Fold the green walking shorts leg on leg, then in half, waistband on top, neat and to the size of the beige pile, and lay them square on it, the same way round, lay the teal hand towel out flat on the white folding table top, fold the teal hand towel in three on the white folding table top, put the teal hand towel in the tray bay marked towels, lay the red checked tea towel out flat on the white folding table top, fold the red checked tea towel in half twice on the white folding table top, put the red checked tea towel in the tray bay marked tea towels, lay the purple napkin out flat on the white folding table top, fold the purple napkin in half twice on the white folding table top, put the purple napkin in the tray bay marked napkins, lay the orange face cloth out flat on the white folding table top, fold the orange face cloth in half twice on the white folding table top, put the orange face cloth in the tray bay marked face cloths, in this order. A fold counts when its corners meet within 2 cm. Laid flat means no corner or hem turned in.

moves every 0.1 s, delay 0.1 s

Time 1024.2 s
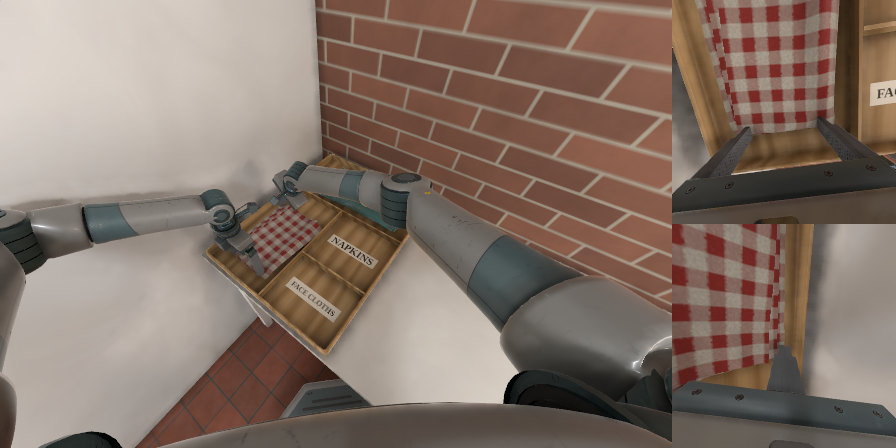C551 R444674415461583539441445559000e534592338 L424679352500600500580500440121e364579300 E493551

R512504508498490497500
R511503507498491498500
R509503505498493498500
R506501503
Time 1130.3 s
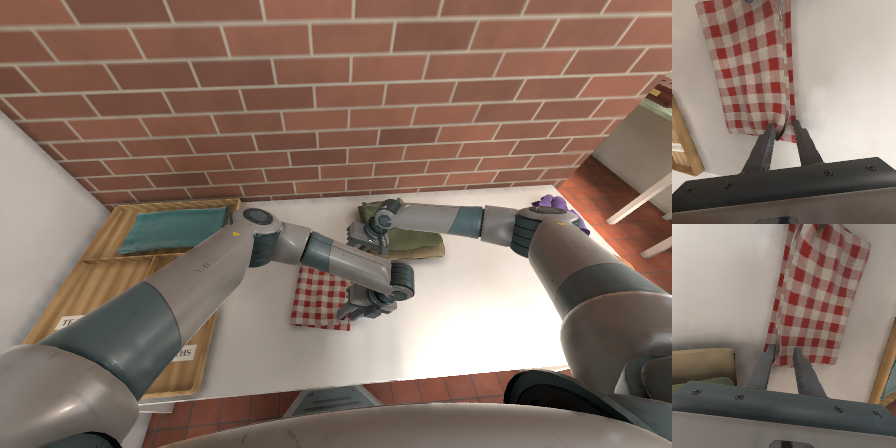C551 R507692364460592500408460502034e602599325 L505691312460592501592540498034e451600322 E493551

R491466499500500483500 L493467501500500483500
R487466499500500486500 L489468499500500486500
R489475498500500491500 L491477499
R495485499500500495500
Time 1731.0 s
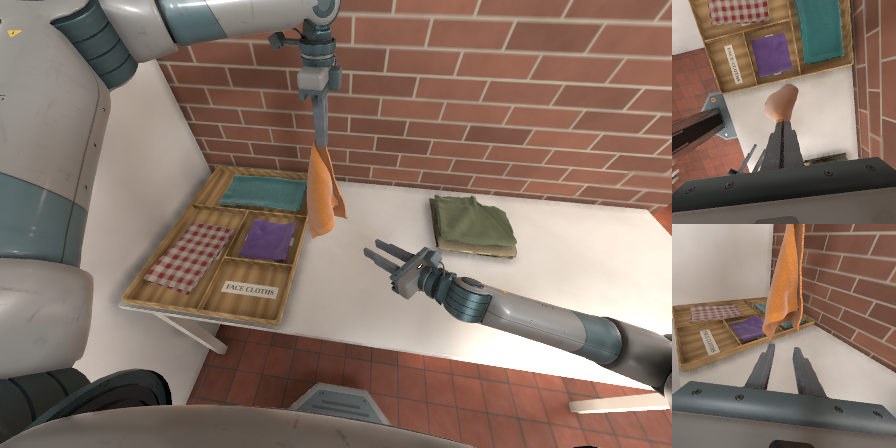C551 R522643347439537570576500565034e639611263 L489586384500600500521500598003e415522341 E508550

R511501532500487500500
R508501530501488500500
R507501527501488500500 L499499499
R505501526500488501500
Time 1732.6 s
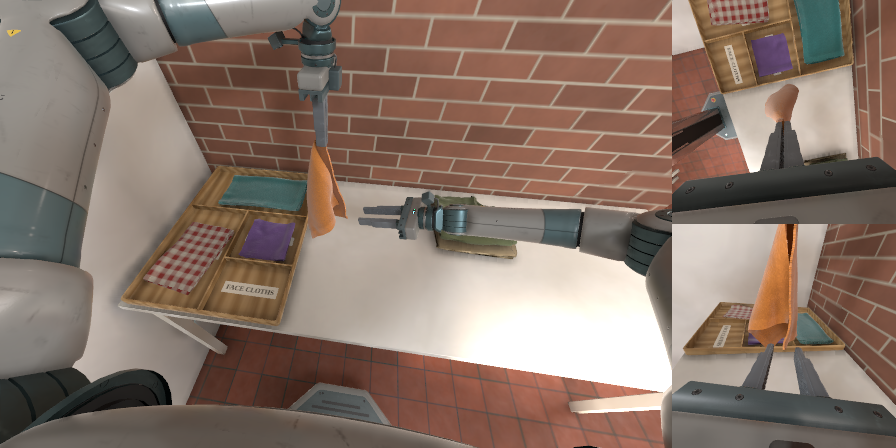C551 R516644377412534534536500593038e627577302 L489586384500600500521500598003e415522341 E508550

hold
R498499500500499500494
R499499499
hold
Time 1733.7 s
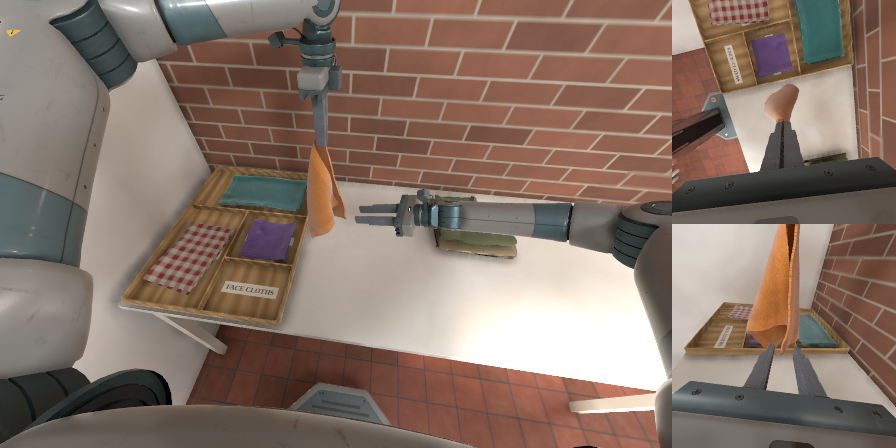C551 R515645378412534532534500594035e625577304 L489586384500600500521500598003e415522341 E508550

R486504503
R483506504
R481507505
R480508505
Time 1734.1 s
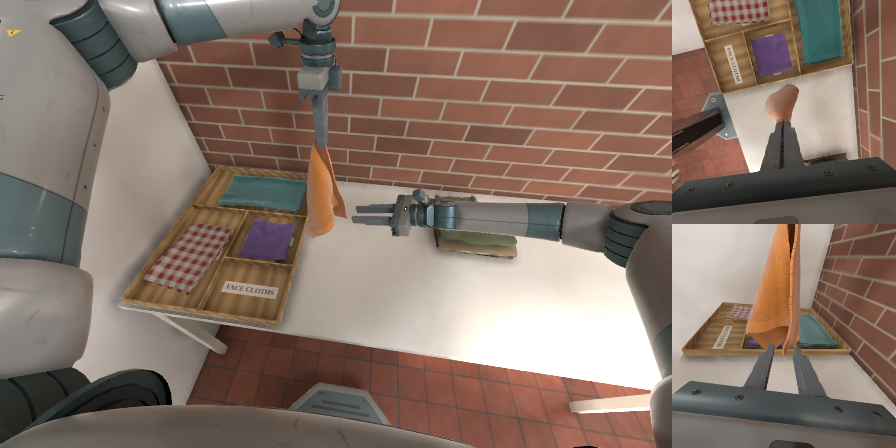C551 R511646379411534532534500594035e622579306 L489586384500600500521500598003e415522341 E508550

R479508506
R479508506500501500503
R481506505
R485505504500501500496
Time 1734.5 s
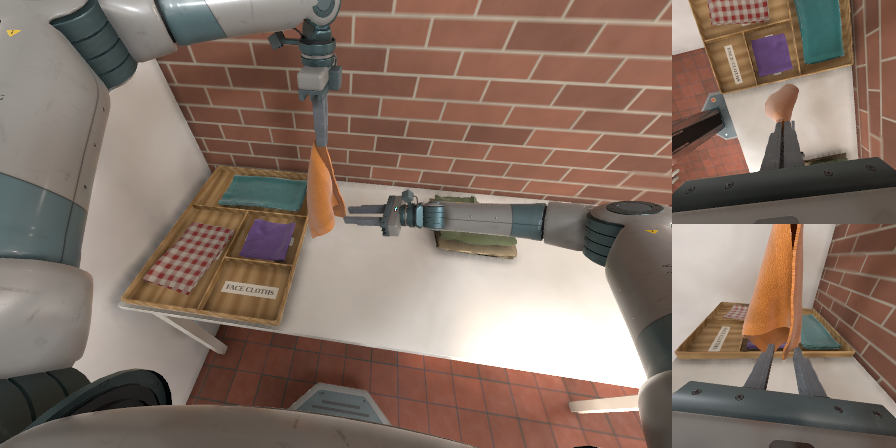C551 R505649381411534532534500594038e618582309 L489586384500600500521500598003e415522341 E508550

hold
R495501500
hold
hold
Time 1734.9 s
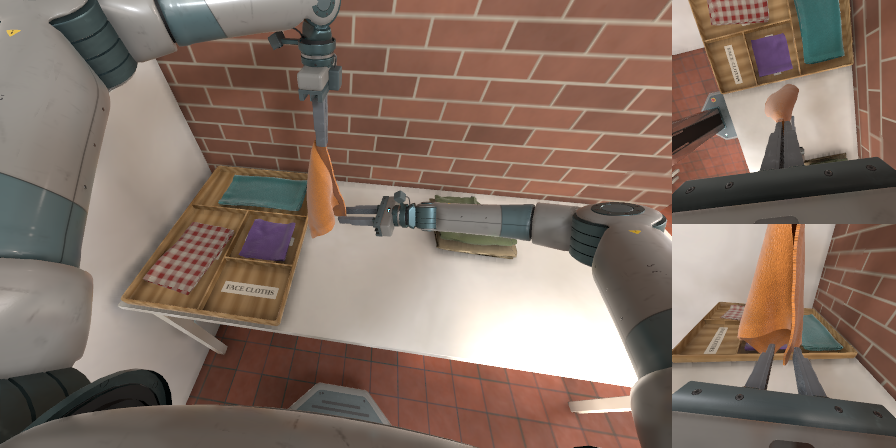C551 R502650382412534532534501594034e615584310 L489586384500600500521500598003e415522341 E508550

hold
hold
hold
R500499499501500500488
hold
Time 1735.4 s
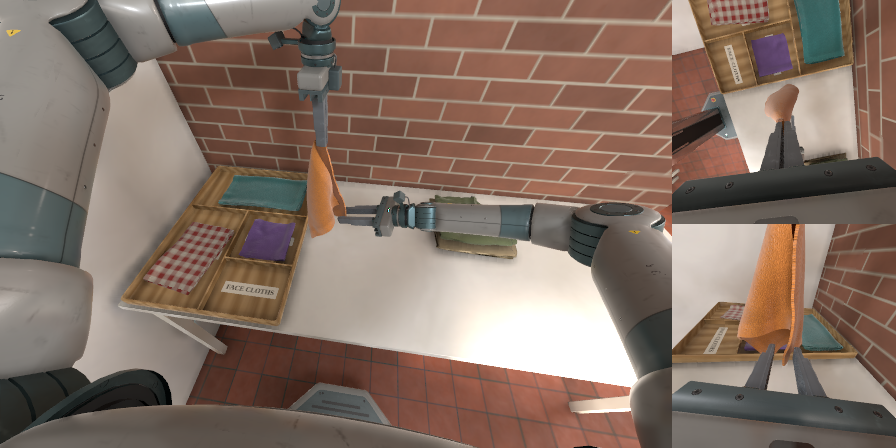C551 R501650382412534532534500594021e615584310 L489586384500600500521500598003e415522341 E508550

hold
hold
hold
R500499499500500500488
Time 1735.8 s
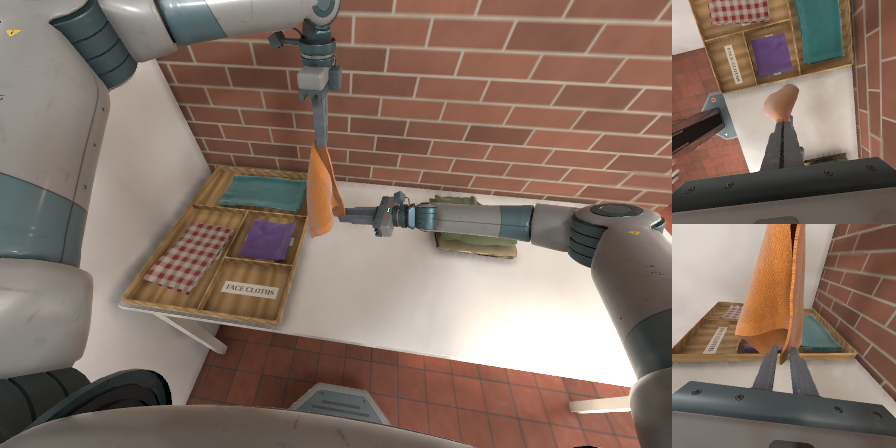C551 R502650382412534532534500594022e615584310 L489586384500600500521500598003e415522341 E508550

hold
hold
hold
R499499498500500499495
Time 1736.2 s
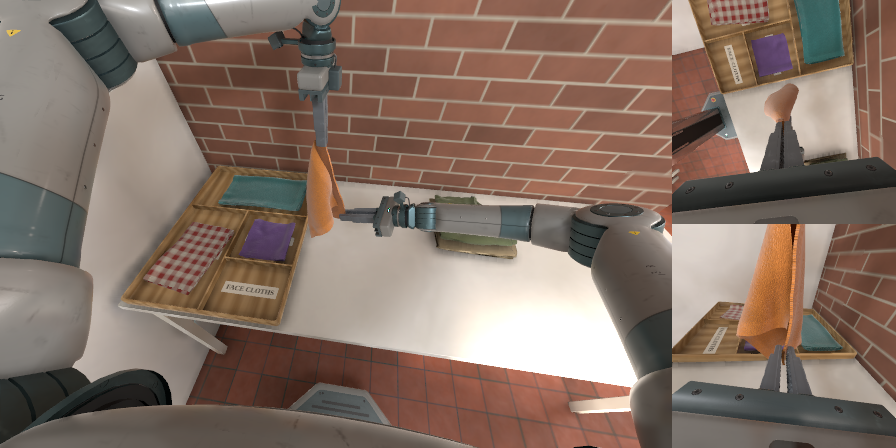C551 R502650382412534532534500594010e615584310 L489586384500600500521500598003e415522341 E508550

R499499498500500499495
hold
R500499499500500500500
hold
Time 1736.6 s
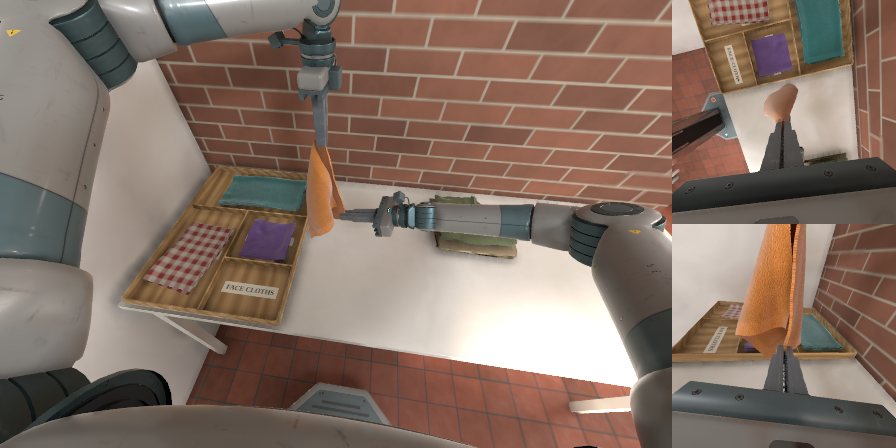C551 R501650382412535532534500594003e615584310 L489586384500600500521500598003e415522341 E508550

hold
hold
hold
hold
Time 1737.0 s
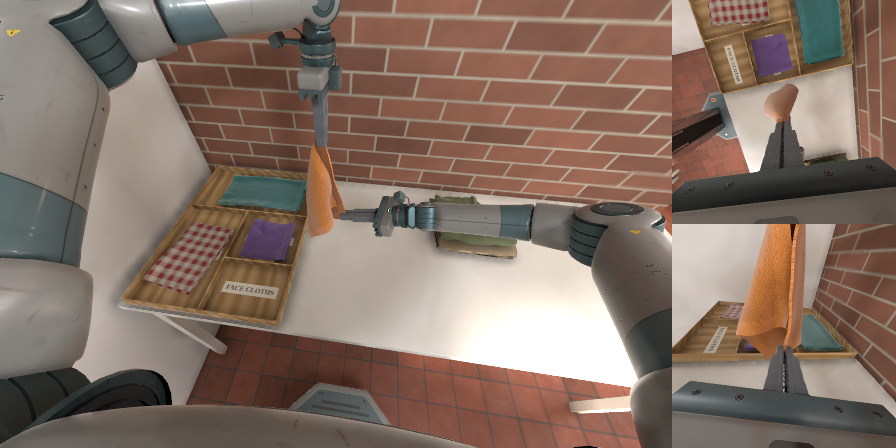C551 R502650382412534532534500594003e615584310 L489586384500600500521500598003e415522341 E508550

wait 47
R500498490500503499500 L500499496
R502497481499506499500 L500499494500499499500
R504495471498510498500 L499500491500498498500
R506493465498512498500 L499500489500497497500
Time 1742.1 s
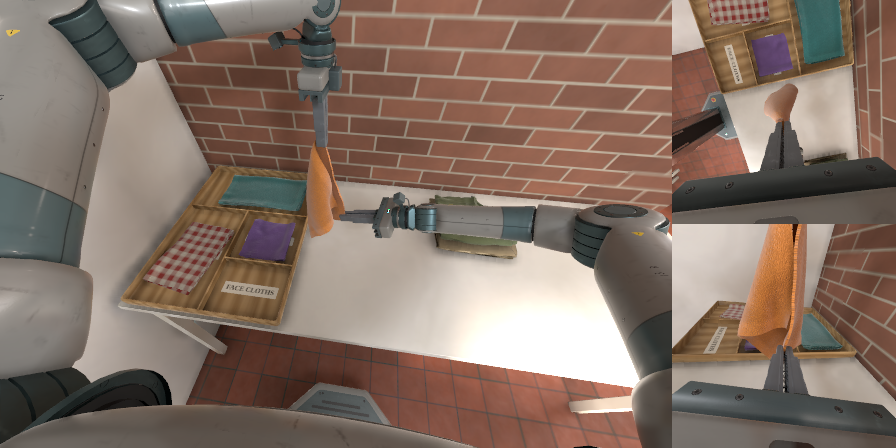C551 R502650380413535534537500593003e617584308 L489586383500600500521500598003e415522341 E508550

R508492463498514497500 L499500488500497496500
R510491463498515497500 L499501489499497496500
R513489466498515497500e523524465 L499501490499497496500
R516488468498516497500e520522467 L499502491499497496500
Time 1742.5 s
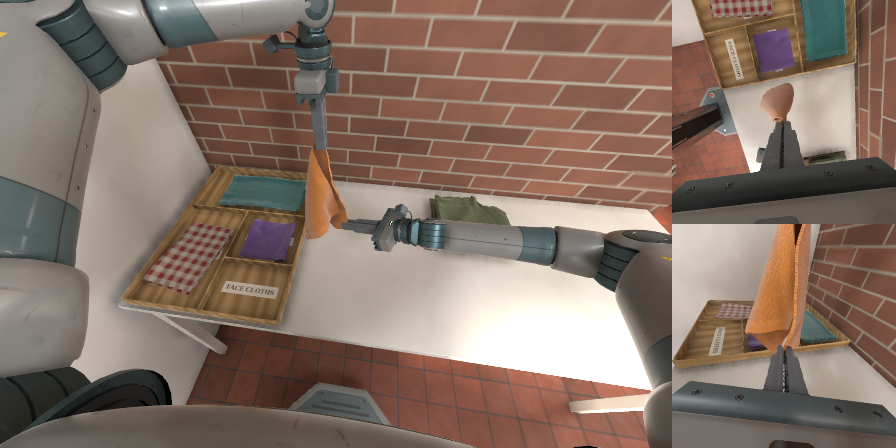C551 R504648370420539545549501587003e626591298 L489586380504600500518500598003e411522340 E508550

R517487473499516497500e516518471 L499503493499498496500
R518487477498515496500e513514476 L499503494499498495500
R520486480496512494500e512497487 L500504496499498494500
R522487482494507492500e513477499 L500505497499498492500
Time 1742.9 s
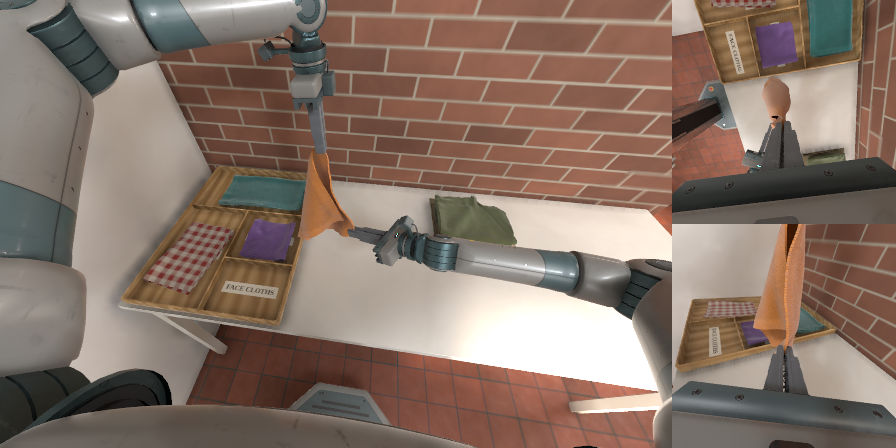C551 R510644361431543558565500576003e632597287 L488587378509600498515500599003e406524340 E508550

R526487483491503489500 L501508499499499490500
R530488483489499487500 L501511500498499489500
R534486484487497486500 L501514499498500488500
R536485484486496485500 L500515498498499487500
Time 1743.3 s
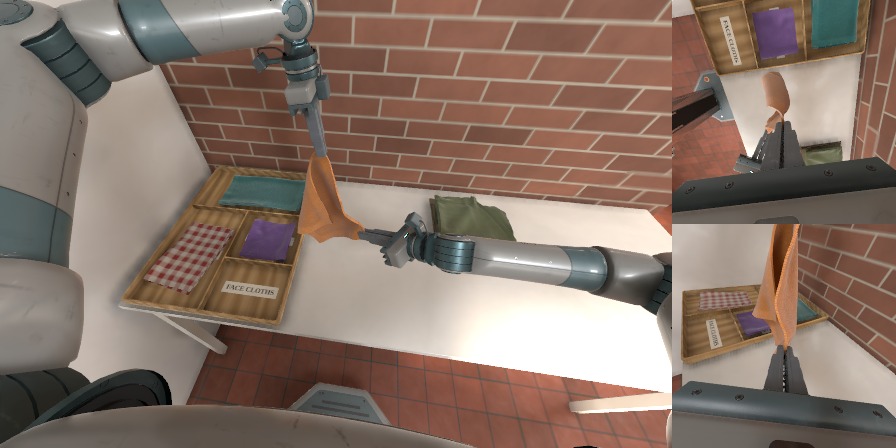C551 R517641356438554558568500573003e636587289 L489590378518598497514500599003e402528339 E508550

R535483486486496485500 L500515497498500487500
R533483488487495485500 L501514498499499488500
R531483493488493484500 L501514499499500489500
R530483498489491484500 L501513501499500490500
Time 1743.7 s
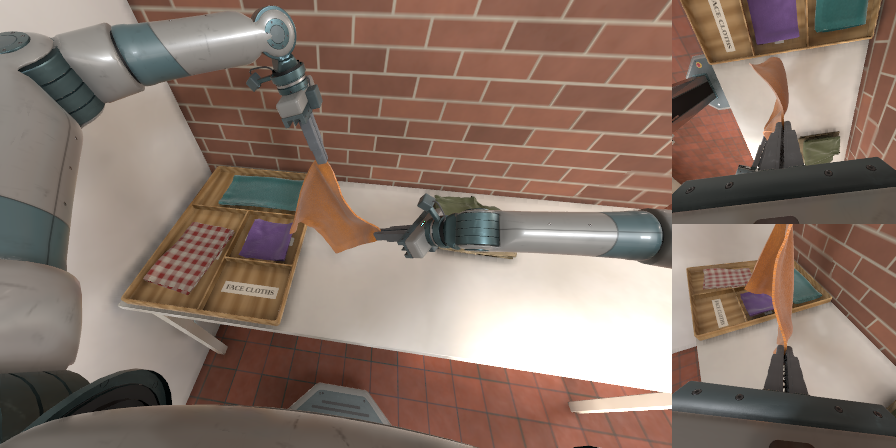C551 R528637352446570547565500576003e640565292 L489595378530595495514500599003e395535338 E508550

R529483506490490485500e485425515 L500512505499500491500
R529483512490489485500e480430515 L500512508499499492500
R528482520491488485500 L502512510499499492500e497515500
R527481524491488485500 L504512511499499492500
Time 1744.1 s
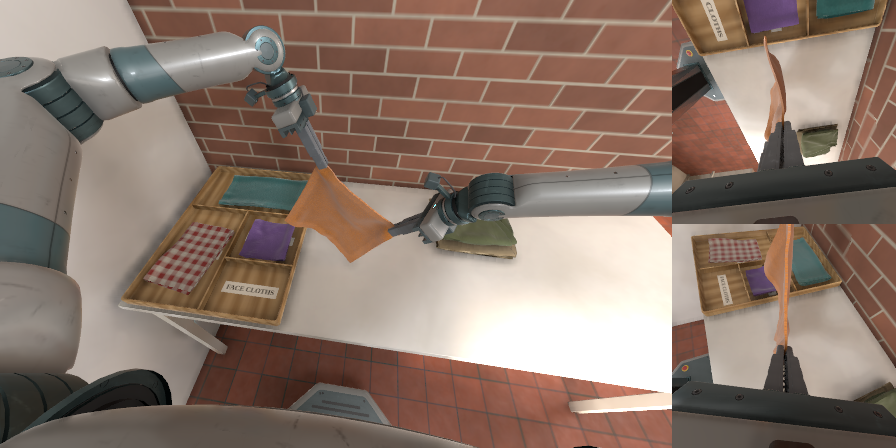C551 R538632354455584531555498583003e636538296 L490599380541591494514500599003e391543337 E508550

R524482527491488485500 L504512513499500492500
R522483528491488486500 L504512513499500492500
R519484528491488486500 L504513513499500492500
R516482528492488486500 L504513512500499492500
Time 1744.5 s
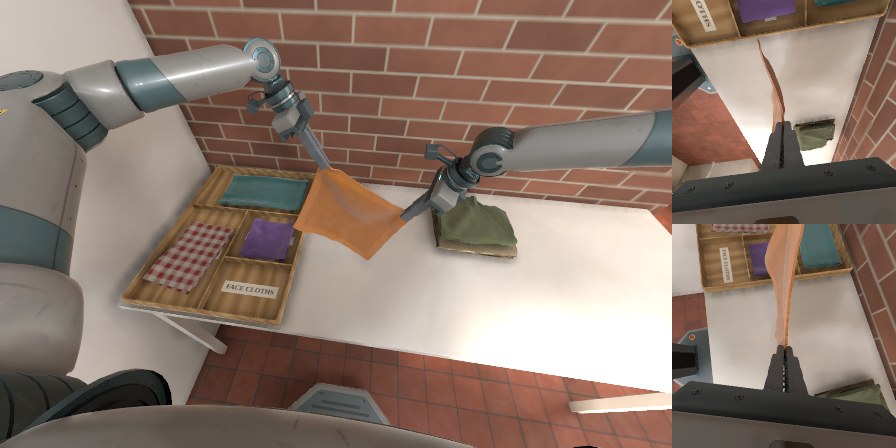C551 R545626361465592520545498589003e631531300 L491602383547588493514501599003e390545337 E508550

R514482527494488486500e466487526 L503513512500499492500
R512482527495488486500e464487525 L502513512500499493500
R511481528496488486500e463489525 L502513512499500493500
R511482529496489486500 L503513513499500493500
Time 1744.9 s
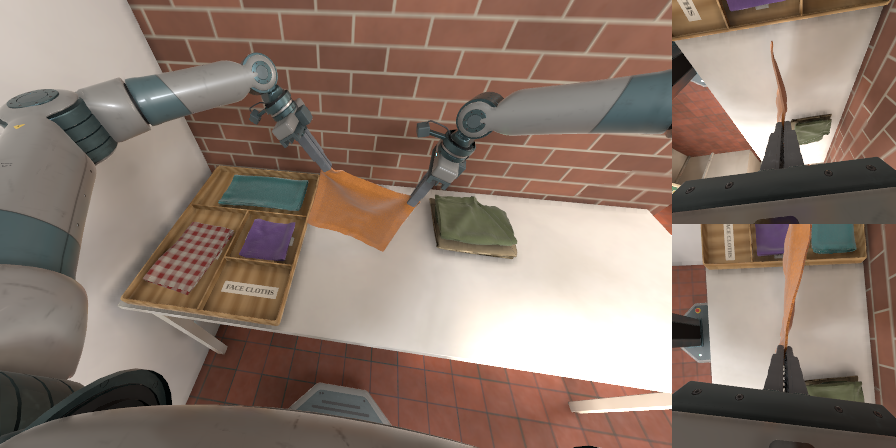C551 R550622370477597508533500594003e622527306 L492607387555583492514500599003e390551337 E508550

R512482531497489486500 L503512513499500493500
R513484532497489486500 L503512513500499494500
R511487528497490488500 L502510511500499495500
R507489522498492490500 L501508509500499496500
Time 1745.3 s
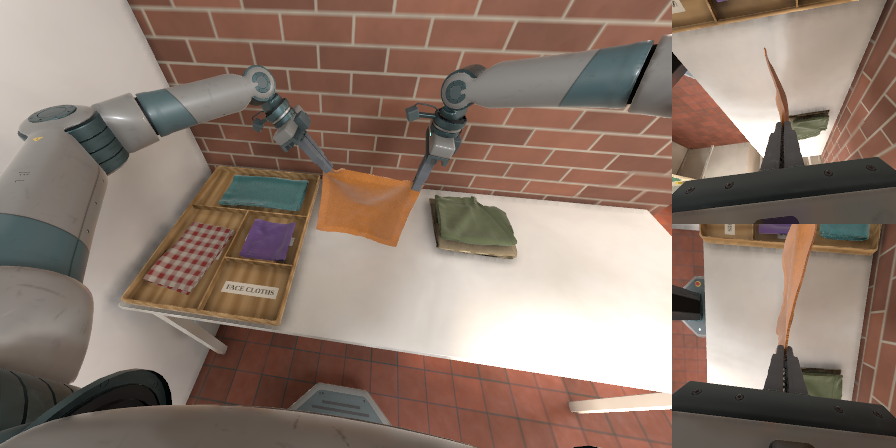C551 R554617380491600502521500598003e611525313 L493612392561579491514500599003e391557337 E508550

R504493513 L501504505500500497500
R502496506500497496500
L501500500
hold
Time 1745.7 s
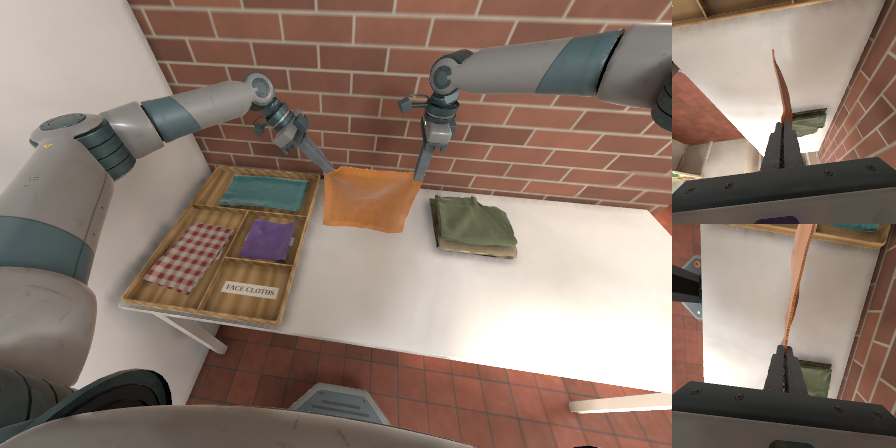C551 R556614386500600500514500599003e603525317 L493614394564577491514500599003e392560337 E508550

hold
hold
hold
hold
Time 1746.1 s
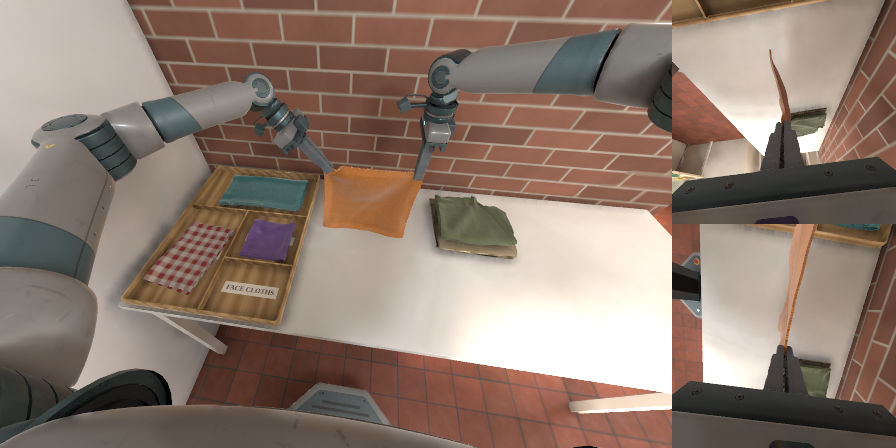C551 R556614386500600500514500599003e603525318 L493614395564577491514500599003e392560337 E508550

R501498498 L501499498
L502498498
R502498498
hold
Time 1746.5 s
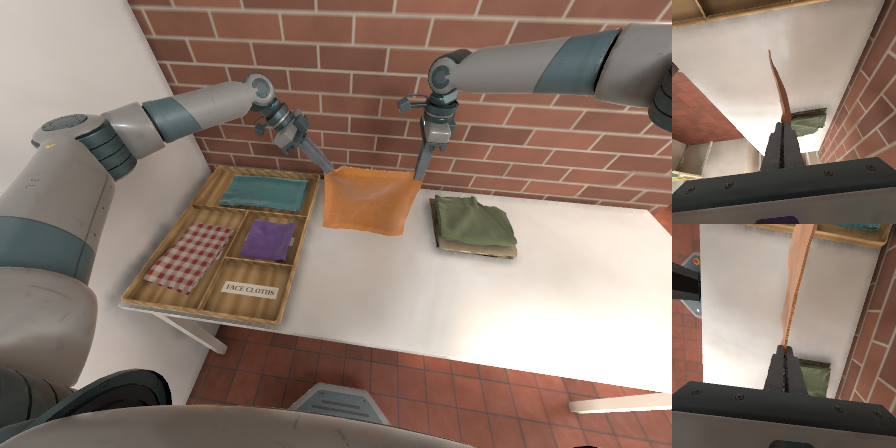C551 R556614386500600500514500599003e603525318 L493614395564577491514500599003e392560337 E508550

hold
L500499499
hold
R500499498
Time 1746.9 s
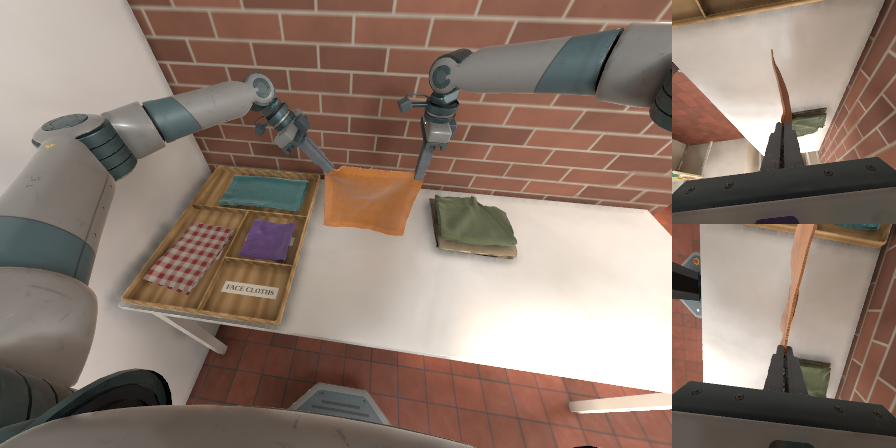C551 R556614386500600500514500599003e603525318 L493614395564577491514500599003e392560337 E508550

hold
hold
hold
hold
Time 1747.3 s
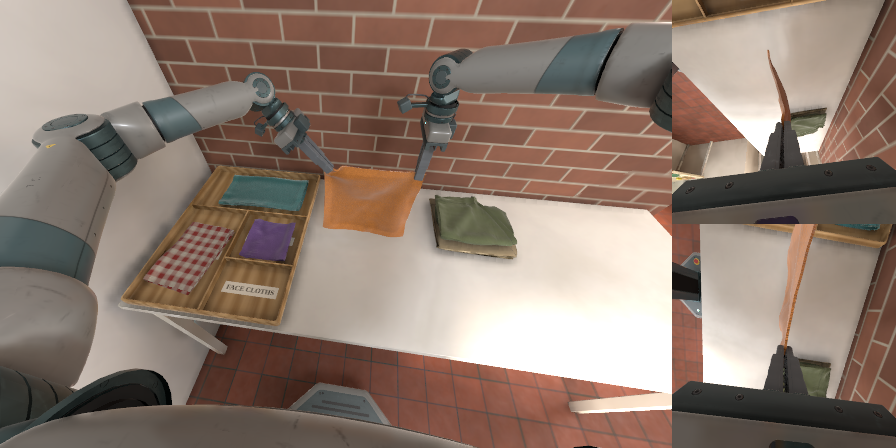C551 R556614386500600500514500599003e603525317 L493614395564577491514500599003e392560337 E508550

hold
hold
hold
hold
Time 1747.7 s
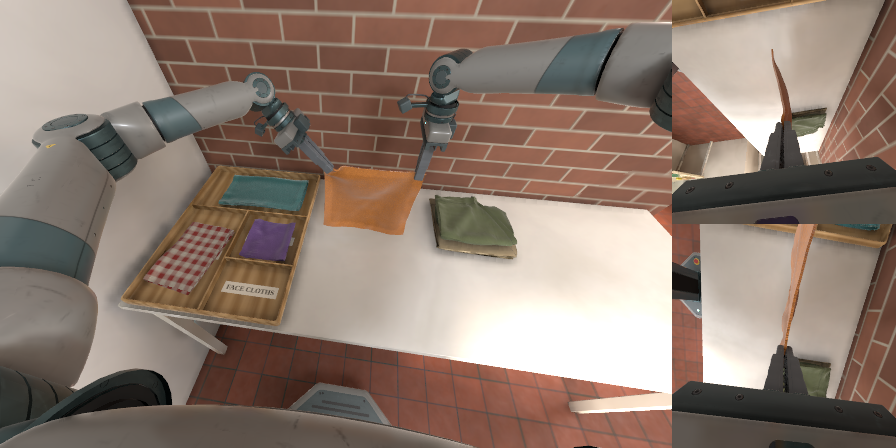C551 R556614386500600500514500599003e603525317 L493614395564577491514500599003e392560337 E508550

hold
hold
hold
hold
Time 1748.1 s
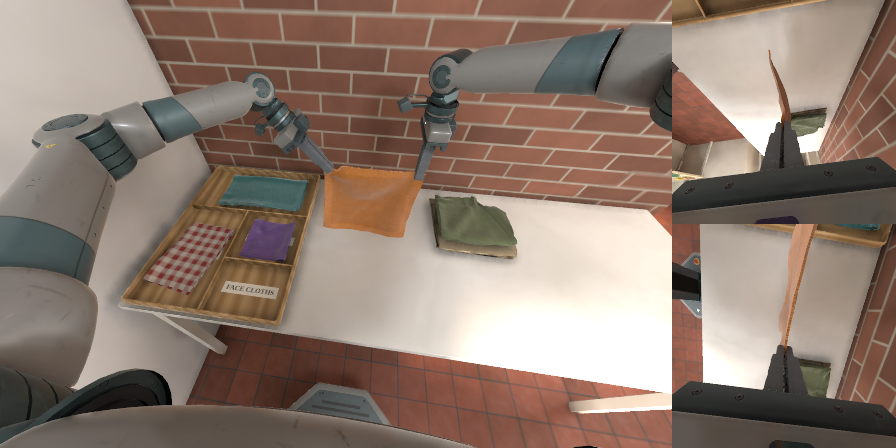C551 R556614386500600500514500599003e603525317 L493614395564577491514500599003e392560337 E508550

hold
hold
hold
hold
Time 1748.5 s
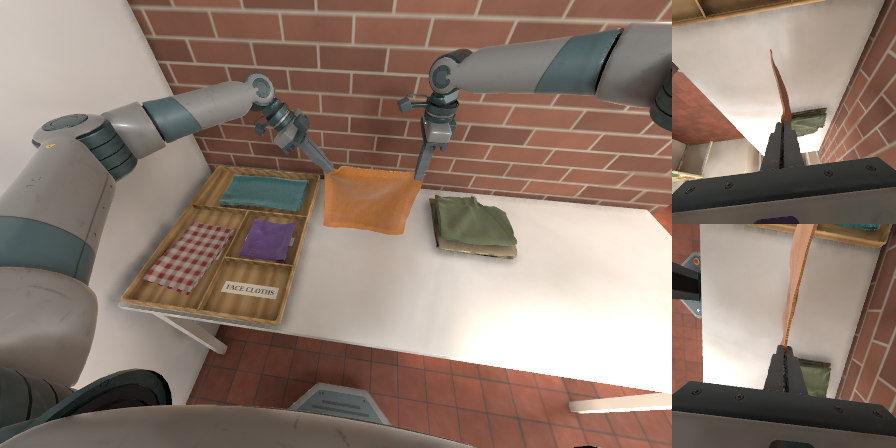C551 R556614386500600500514500599003e603525317 L493614395564577491514500599003e392560337 E508550

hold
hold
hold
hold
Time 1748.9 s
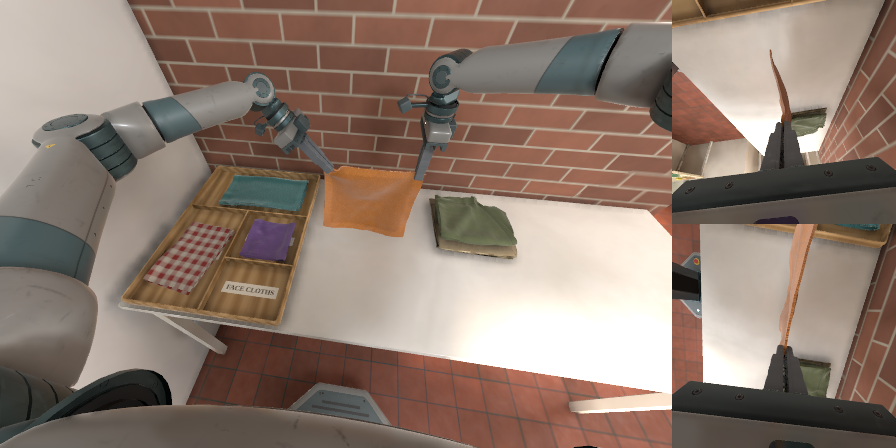C551 R556614386500600500514500599003e603525318 L493614395564577491514500599003e392560337 E508550

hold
R501504498501500500500e497502502 L500504498
R501510498502500500500 L500510498502500500500
R502517496503500500500 L500517496503500500500
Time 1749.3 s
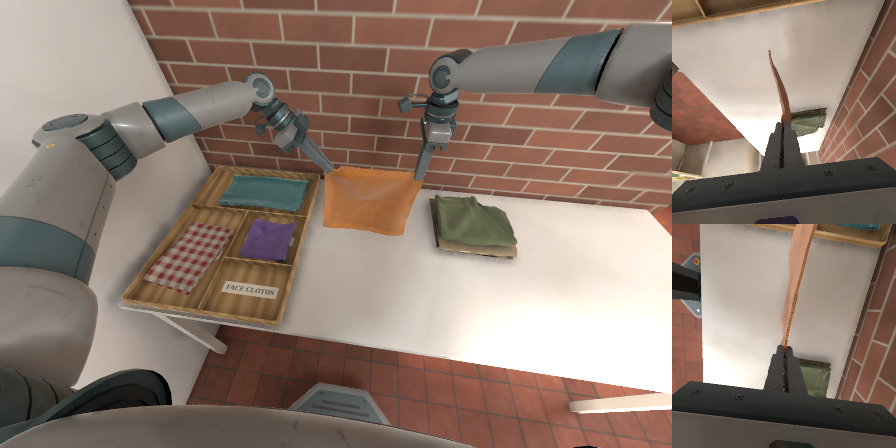C551 R556615386500600500514500599003e603524317 L493614395564577491514500599003e392561337 E508550

R502522494504500500500 L500520494504500499500
R501524490504500499500 L500522490504499499500
R500524485505500499500 L499522485504499499500
R498522477505500499500e510502496 L497520477505499499500
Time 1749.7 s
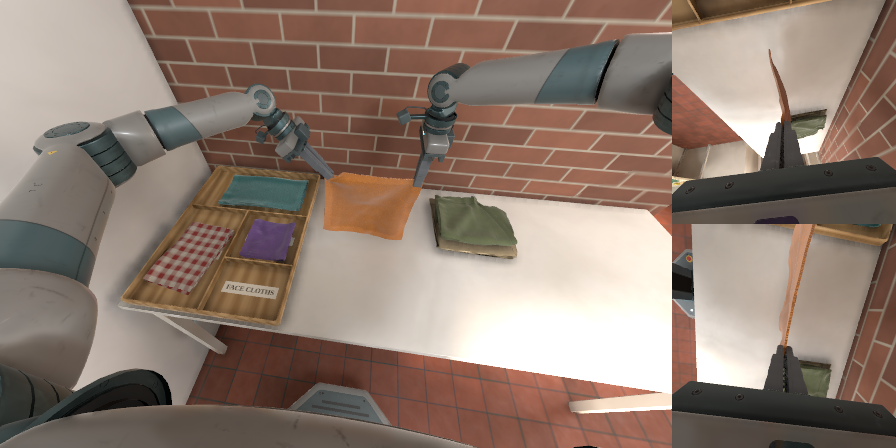C551 R557622384501600504514496599003e606526317 L493621393564577494514496599003e389565335 E508550

R496520469505500500500e512498493 L495519470505500499500
R495519463504500500500 L495519464504500499500
R495519459504500500500 L494520462504500499500
R495521460503500500500e516511493 L495522463504500500500
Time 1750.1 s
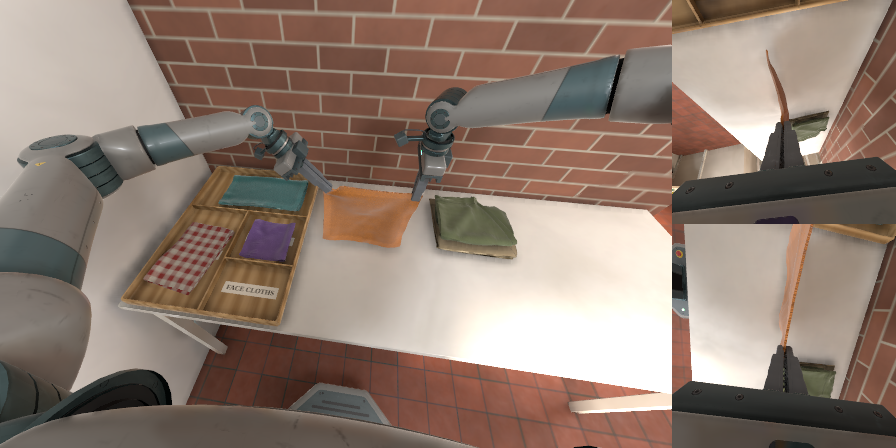C551 R556628377501600509514491599003e609525315 L492627386565576498514491599003e384567332 E508550

R496524462503500500500e516517495 L496525463e483508487
R495527465503500500500e513520498 L497527465503500500500e485509488
R495530466503500500500 L497530466503500499500e486511488
R494532466503500499500 L495533465503500499500
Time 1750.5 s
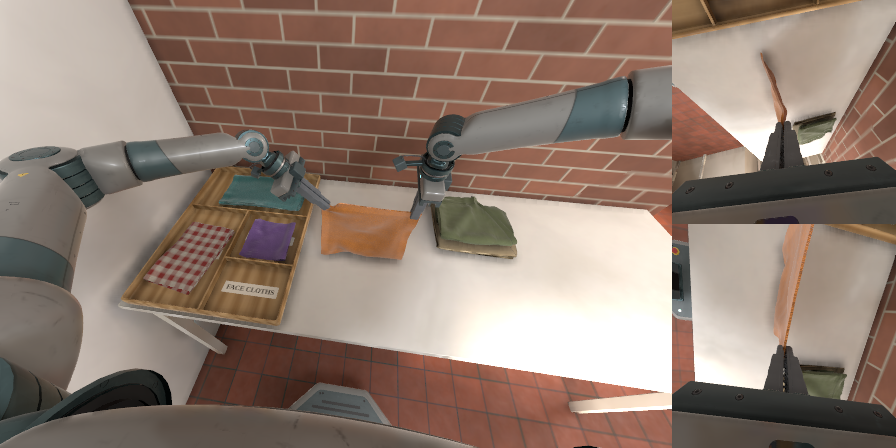C551 R554636364502599513514487598003e615530313 L491636374565576501513487598003e376570326 E508550

R494534466503500499500e509532501 L494534465504500499500
R494533466503500500500e509534501 L494533465504500499500
R495533466503500500500 L495534465504500500500
R495534465504500500500 L497533465504501500500
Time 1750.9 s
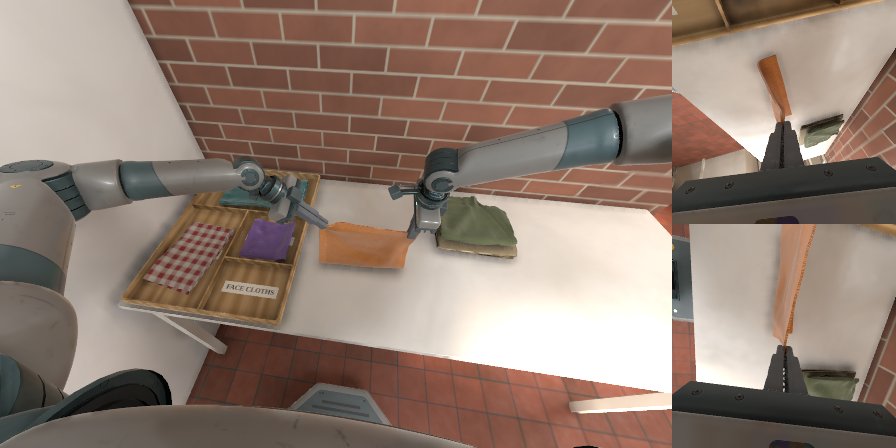C551 R552647354503599516514484598003e618538313 L489647363566575504513483598003e371574322 E508550

R495535464504500500500 L496533465504501500500
R494534464504499500500 L495533465504500499500
R494533465504499500500 L494533464504500499500
R494532464505500499500 L494533464504500499500
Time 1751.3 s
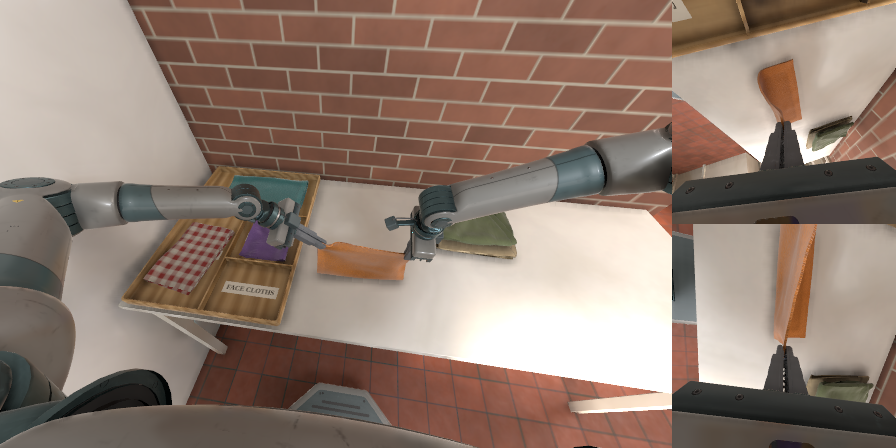C551 R551657345503598520514480597003e618546313 L488656354566575506514480597003e369579318 E508550

R495531464505500499500e503542498 L495533464505500499500
R496531466505500499500e506549494 L496532465
R496531468504500500500 L497530466505500500500
R496529470504500500500 L498527467505500500500
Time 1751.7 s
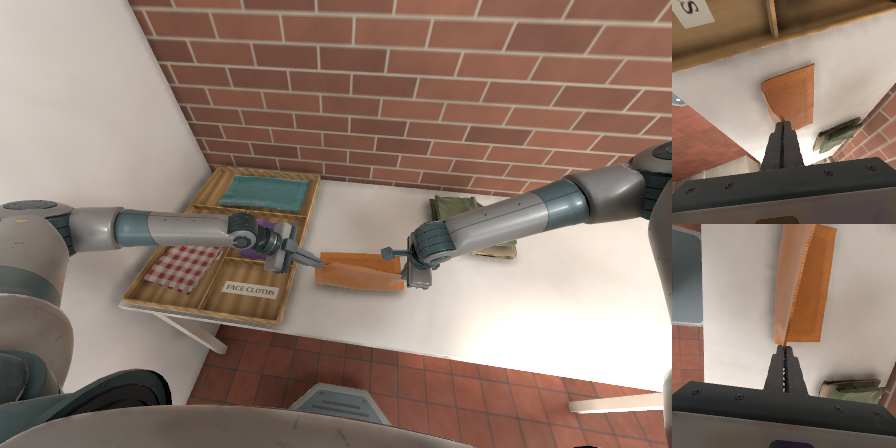C551 R549668333504597525513475596003e620562312 L486668342567574510513475596003e365588311 E508550

R496526471504500500500 L498525469505500500500
R496523471505500499500 L497524470504499501500e494533473
R496521470 L497522472504499501500e495534470
R497520471504500500500e499537491 L496521473504499501500e495535467
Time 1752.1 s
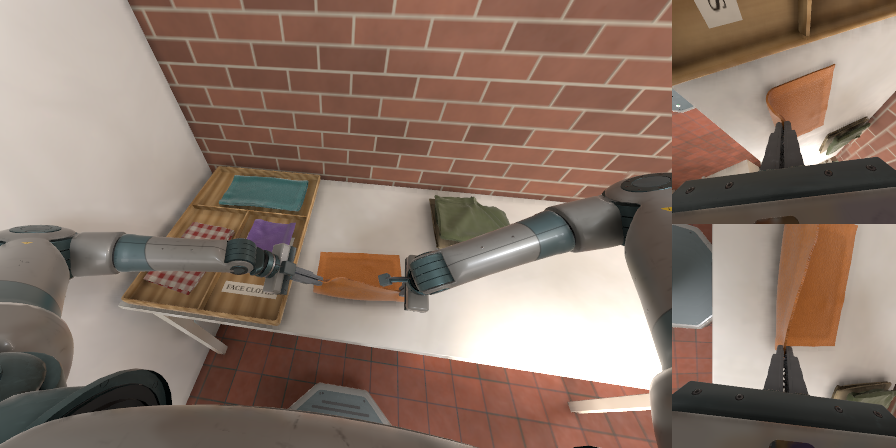C551 R548676326504596528513471595003e619571311 L485676334566574513514471595003e364595305 E508550

R498519473504500500500e503541485 L496519475505499501500e495532466
R499516477504500500500e504537485 L496516478e496527470
R499512483 L498512483504499501500e498521476
R500507489 L498507489e499513485
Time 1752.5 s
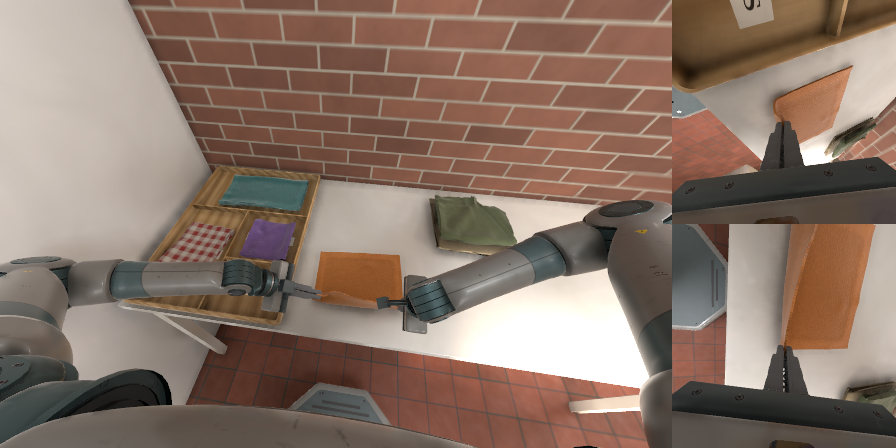C551 R547682317505594533513467593003e620584307 L484682326565574517513467594003e362606293 E508550

R499504494501500500500 Le500507492
hold
R500500499
hold
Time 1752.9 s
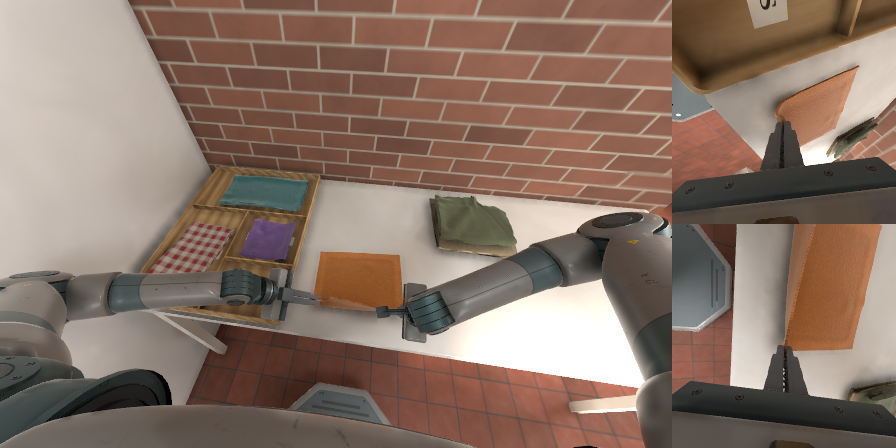C551 R547684315505594534513466593003e619586307 L483684324565574518513466593003e361608291 E508550

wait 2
R501501497501499500500 L500500495501500500500e500505494
R501503494502498500500 L499501491502499500500e499510486
R501506490503497499500e502513493 L499503485503497500500e498517475
R501507488504497499500e503518489 L499504480504496500500e497522466
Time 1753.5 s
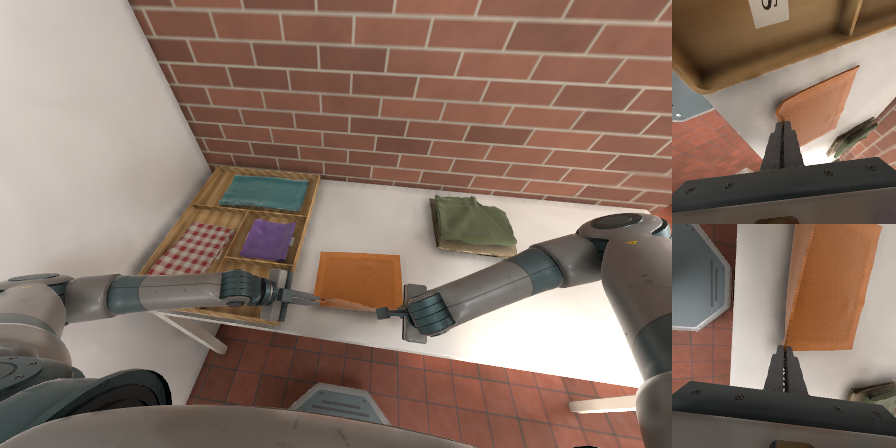C551 R547684315504594534512465593003e620587306 L483684323565574519513465593003e361609289 E508550

R500507488504496499500e505521486 L499505478505496499500e498525459
R500507489505496500500e506521485 L499505478505496499500e499525456
R500507490505497500500e504519486 L498506480505496499500e500522459
R500507490505498500500e502518489 L498506482505497500500e501519463
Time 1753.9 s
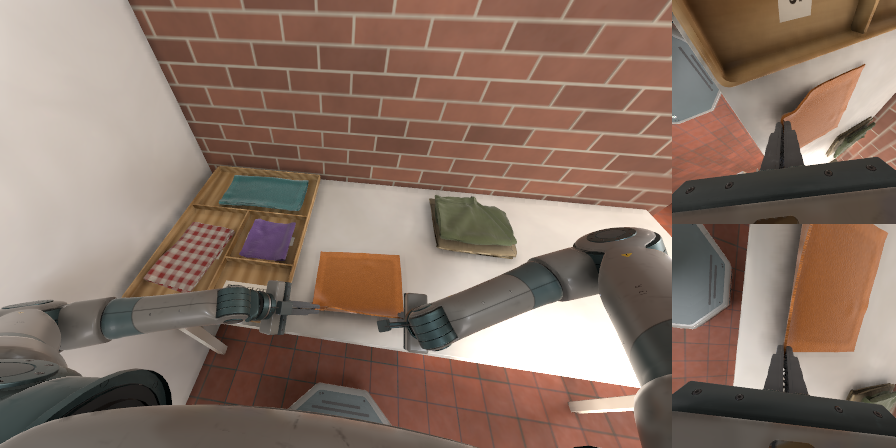C551 R547687311503592539508461592003e621594302 L483686316564572525509461592003e360618275 E508550

R500507490505499500500e502518488 L498506484505498500500e501515467
R500507490504499500500e502519486 L499506484504499500500e501513470
R501506489504499499500e503520484 L499506485504499500500e502511472
R500505490504500499500e503520483 L499506487504499500500e502510474
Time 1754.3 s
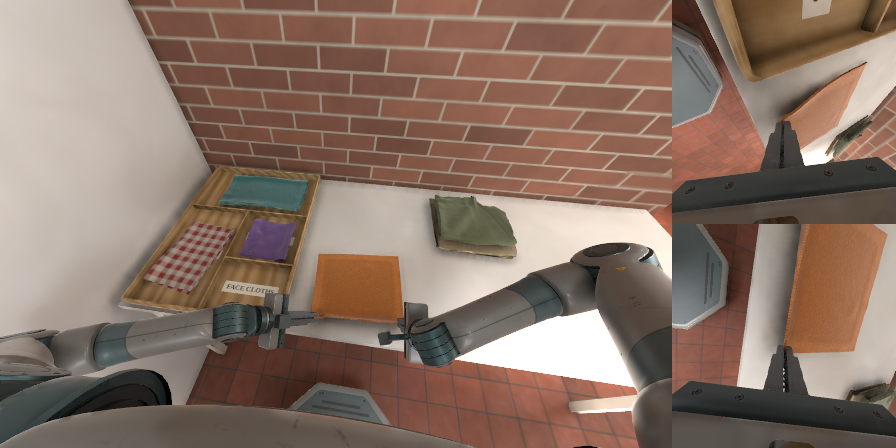C551 R547689309503590543507457590003e622598299 L482688312564571529507457590003e360621267 E508550

R500504491504500500500 L499505489504500500500e502509476
R500503494503500500500 L500504491503500500500e502508480
Le502506486
R500500498 L500501497
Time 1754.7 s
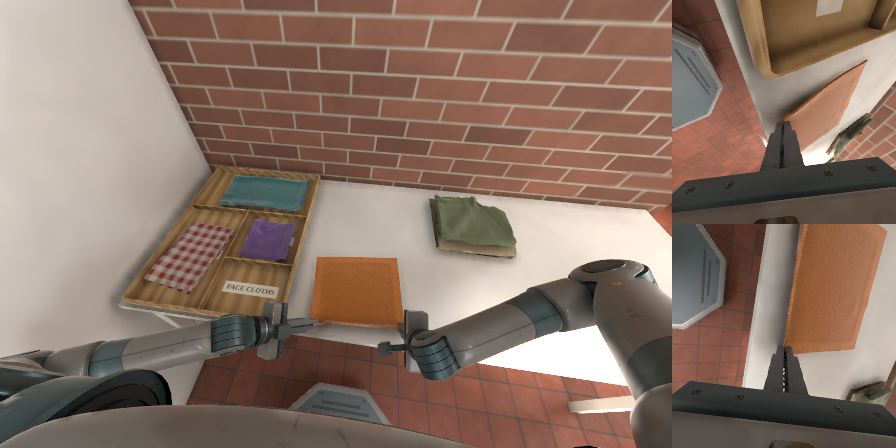C551 R547691306503589546506454588003e622605294 L482690308564570532507454588003e361625259 E508550

hold
hold
hold
R500498495501500500512 L499498495501500500515
R500496491500500500527 L499496491500500500527e499502490
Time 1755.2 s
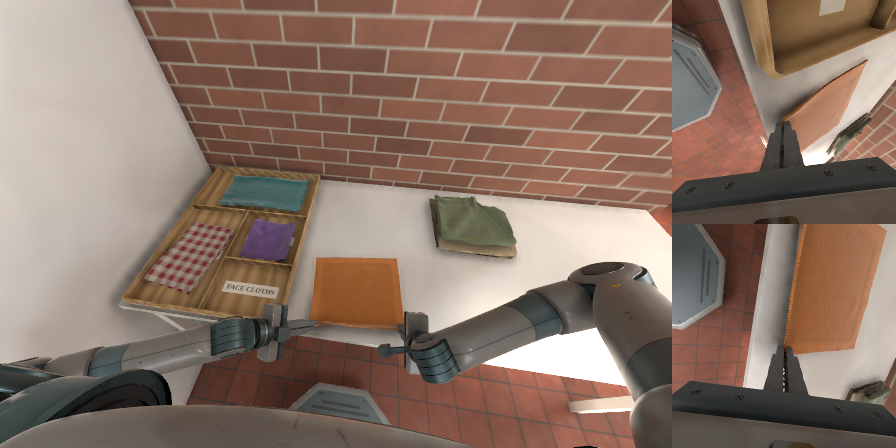C551 R547691306503588546506453588003e622605294 L482690308564570532507454588003e361625258 E508550

R500493487495500500500 L498493487495499501500e500502491
R499489486490500501500 L499489485490499503500e502503497
R499486489486500501500 L499486488486498506500
R499483492484500501500 L500484491485498509500
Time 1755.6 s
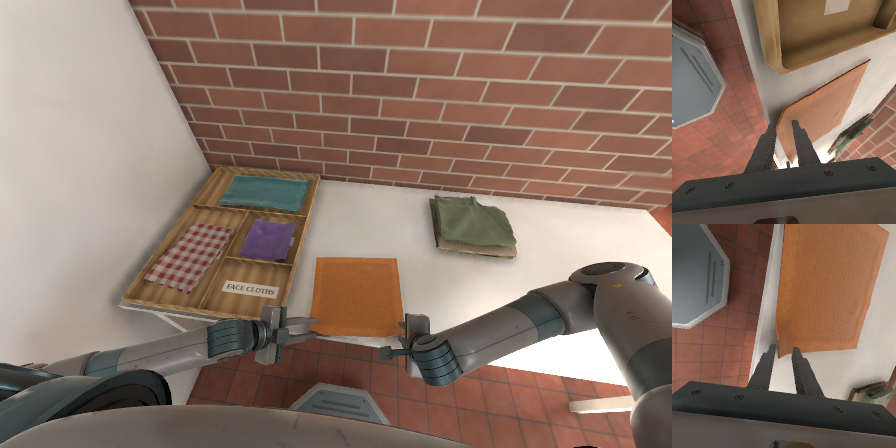C551 R547689303503590543506457590030e623604294 L482689305563572530506457590030e361625256 E508550

R500480496483500501500 L500482495484498511500
R500478499482500501505 L499480499484498513505
R500475503482500501500 L499477503484498513500
R499473507483500501500 L500475507484498513497
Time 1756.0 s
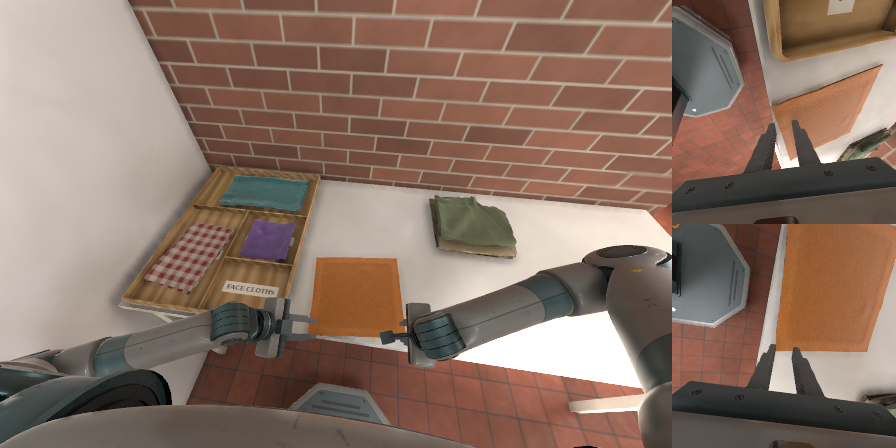C551 R546684301502596527506473596034e625595298 L481684303555582518507473596035e364627263 E508550

R499474510486500502497 L501476509486498511500
R499479510488500501500 L502478509489498509500
R499486506 L502485506493499506500
hold
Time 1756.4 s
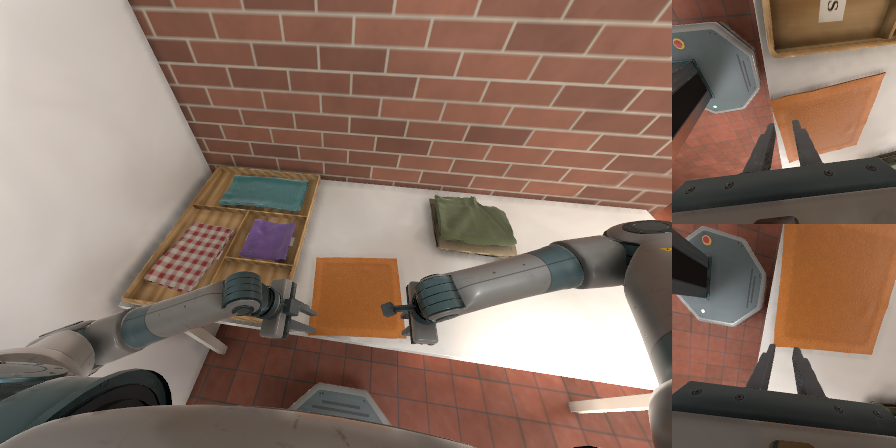C551 R546676304501600509507491599032e626582303 L481676306543590505507491599032e373629278 E508550

L500496500
hold
hold
hold
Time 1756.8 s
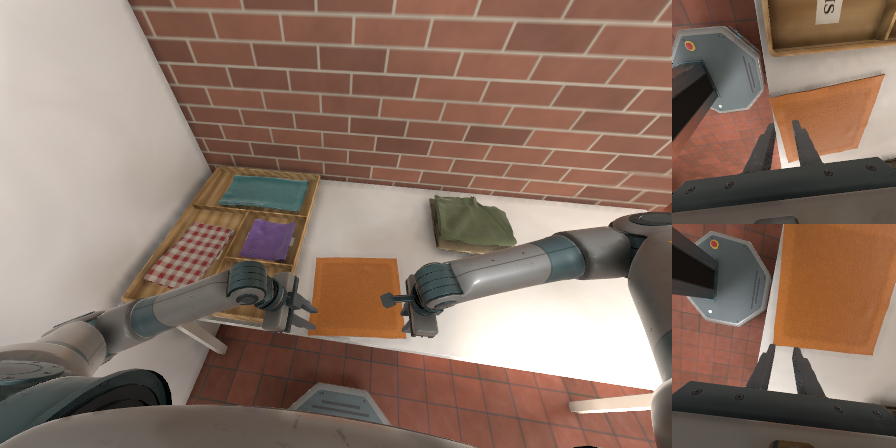C551 R546675305501600507507493600032e626582303 L482674307541591503507493599032e374630280 E508550

hold
hold
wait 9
R500499502 L500499503501504501500
R500500506499500501500 L500498506502509502500
